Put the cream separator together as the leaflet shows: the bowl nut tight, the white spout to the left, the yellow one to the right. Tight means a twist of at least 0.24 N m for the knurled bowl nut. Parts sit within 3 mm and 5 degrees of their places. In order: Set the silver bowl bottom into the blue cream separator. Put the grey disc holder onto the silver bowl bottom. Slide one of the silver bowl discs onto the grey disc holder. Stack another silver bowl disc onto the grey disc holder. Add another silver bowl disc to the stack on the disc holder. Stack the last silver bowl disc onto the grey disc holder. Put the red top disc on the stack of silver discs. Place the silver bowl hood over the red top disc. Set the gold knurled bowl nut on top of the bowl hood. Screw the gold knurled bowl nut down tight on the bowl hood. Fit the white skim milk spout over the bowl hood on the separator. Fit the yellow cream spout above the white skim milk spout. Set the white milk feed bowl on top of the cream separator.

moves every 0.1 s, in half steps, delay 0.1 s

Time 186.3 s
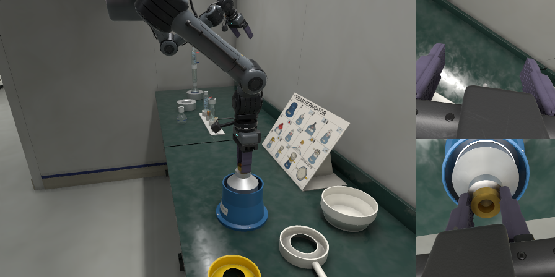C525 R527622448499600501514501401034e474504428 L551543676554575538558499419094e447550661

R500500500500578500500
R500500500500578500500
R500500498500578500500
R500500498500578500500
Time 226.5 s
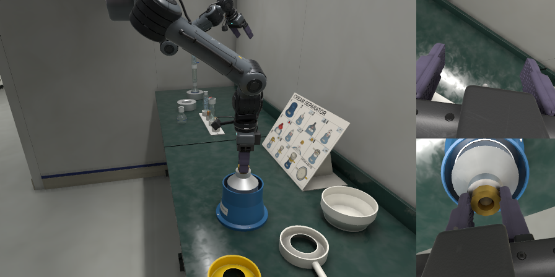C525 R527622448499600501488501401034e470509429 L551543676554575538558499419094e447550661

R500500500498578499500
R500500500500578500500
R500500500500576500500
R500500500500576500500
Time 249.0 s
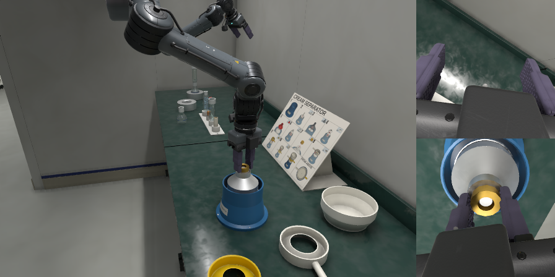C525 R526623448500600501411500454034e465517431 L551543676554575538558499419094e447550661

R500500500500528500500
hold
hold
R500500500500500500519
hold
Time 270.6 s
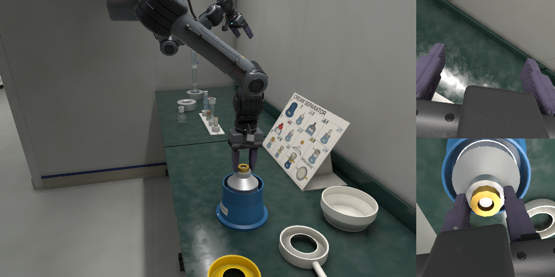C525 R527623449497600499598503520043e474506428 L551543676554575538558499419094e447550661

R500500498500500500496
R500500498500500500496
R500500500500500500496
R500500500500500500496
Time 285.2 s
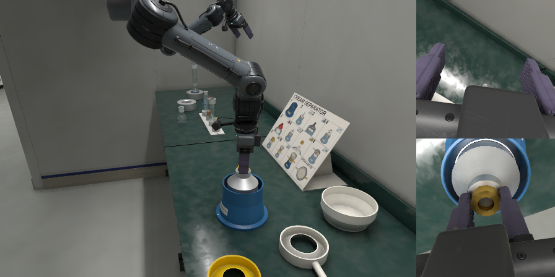C525 R527623448498600502493502400034e468513430 L551543676554575538558499419094e447550661

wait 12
R500500500500500500460
R500500500500500500460
R500500500500500500460
hold
hold
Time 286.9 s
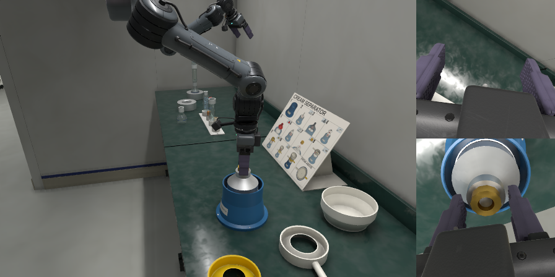C525 R527623448498600502493502400053e468513430 L551543676554575538558499419094e447550661

R500500500500500500461
hold
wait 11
R500500500500502500500
hold
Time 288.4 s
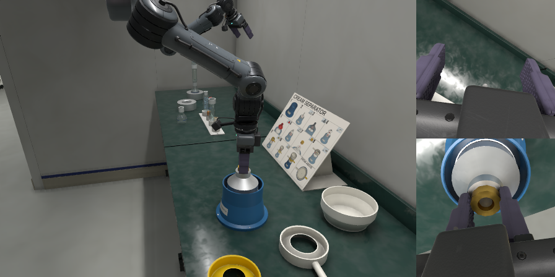C525 R527623448498600502493502400034e468513430 L551543676554575538558499419094e447550661

hold
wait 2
R500500500500502500500
hold
hold
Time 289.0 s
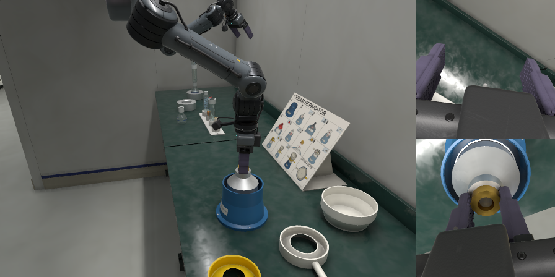C525 R527623448498600502491502400034e468513430 L551543676554575538558499419094e447550661

hold
hold
R500500500500502500500
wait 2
R502500501
hold
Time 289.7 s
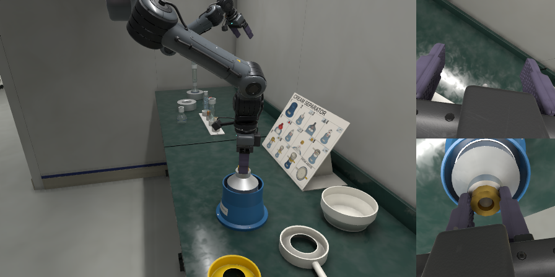C525 R527623448498600502490502400034e468513430 L551543676554575538558499419094e447550661

hold
R500500500
R500500500500502500500
hold
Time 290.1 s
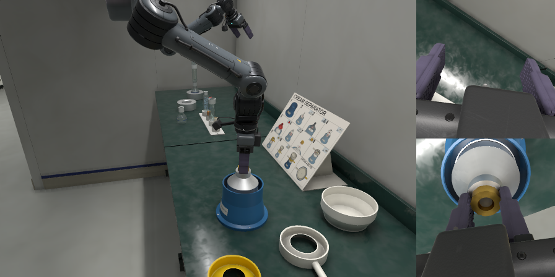C525 R527623448498600502490502400034e468513430 L551543676554575538558499419094e447550661

hold
hold
R500500500500502500500
hold
hold
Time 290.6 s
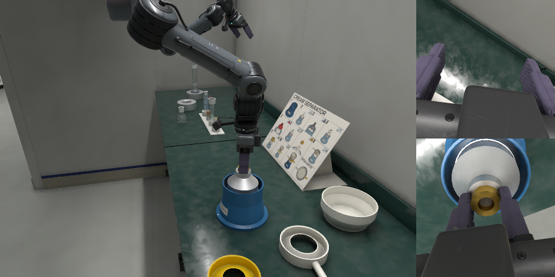C525 R527623448498600502489502401034e468513430 L551543676554575538558499419094e447550661

hold
hold
R500500500500502500500
hold
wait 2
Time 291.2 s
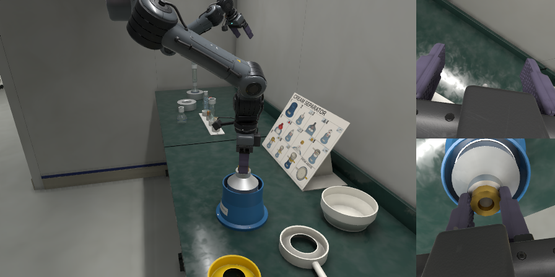C525 R527623448498600502488502401034e468513430 L551543676554575538558499419094e447550661

hold
R500500498500502500500
hold
R500500500
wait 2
R500500500500502500500
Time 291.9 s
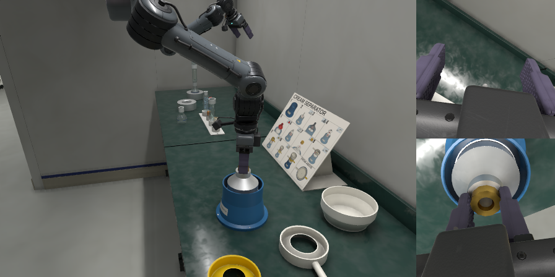C525 R527623448499600502487502401034e468513430 L551543676554575538558499419094e447550661

hold
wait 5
R500500500500502500500
hold
R500500500500502500500
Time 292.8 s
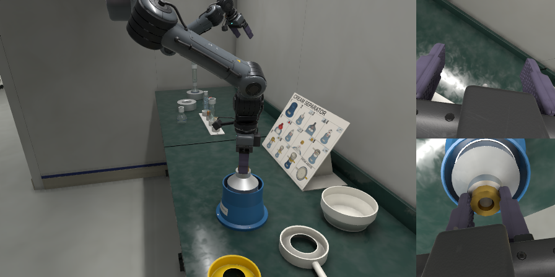C525 R527623448499600502486502401034e468513430 L551543676554575538558499419094e447550661

hold
R500500500500504500500
hold
R500500500500500500500
hold
hold
hold
hold
hold
hold
hold
R500500500500502500500
hold
R498500500
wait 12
R500500500
hold
hold
R500500500500504500500
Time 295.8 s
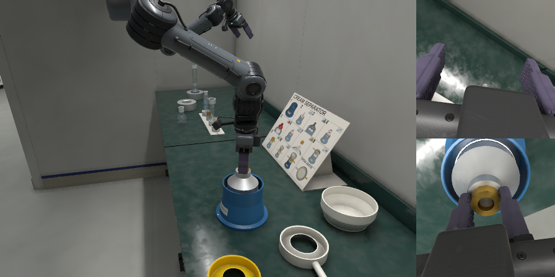C525 R527623448499600502485502401034e467513430 L551543676554575538558499419094e447550661

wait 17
R500500500500502500518
hold
hold
hold
hold
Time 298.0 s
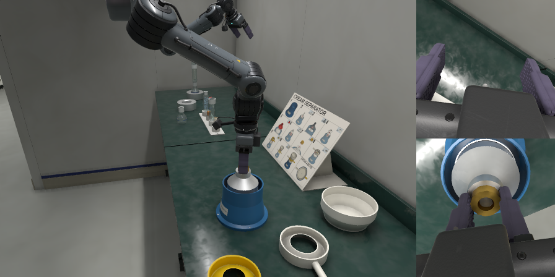C525 R527623448499600502485502401035e467513430 L551543676554575538558499419094e447550661

hold
hold
hold
R500496500500502500500
R500492500500504500500
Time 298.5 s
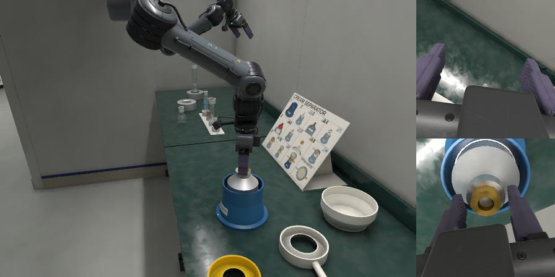C525 R527623448499600502484502401052e467513430 L551543676554575538558499419094e447550661

R500484500500508500500
R500478500500512500500
R500476498500514498500
R502476500500514498500
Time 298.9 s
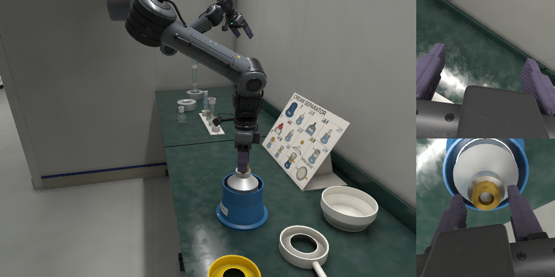C525 R527620448499600502478502402052e467511429 L551543676554575538558499419094e447550661

R500478500500512500500
R500482500500510500500
R500488500500508500500
R500494500
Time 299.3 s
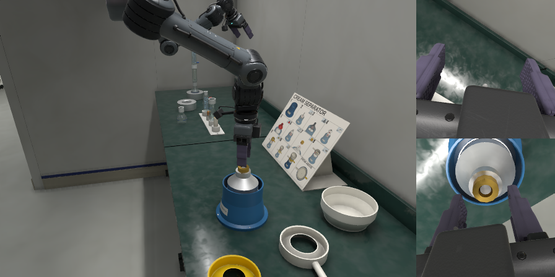C525 R526615448500600502468502405052e467507427 L551543676554575538558499419094e447550661

R500496500500502500500
hold
R500500500
hold
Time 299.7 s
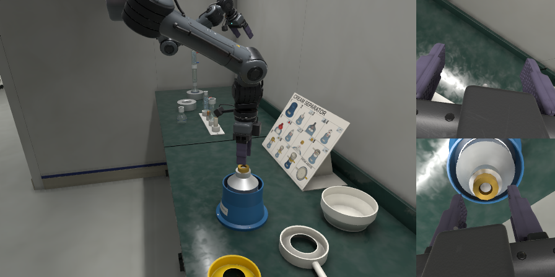C525 R527614448500600502467502406052e467506427 L551543676554575538558499419094e447550661

hold
B502494500
B505482500
B508470500
B510459499
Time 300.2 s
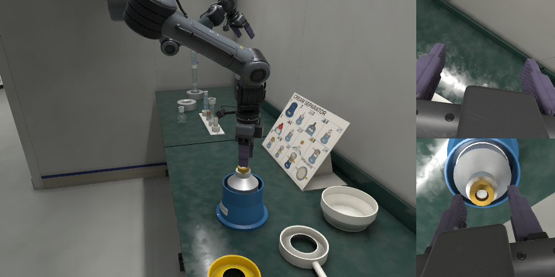C525 R529614443500600502467502406052e468507424 L553543672554575538558499419094e448550658

B512451499
B514445499
B515441499
B515440499
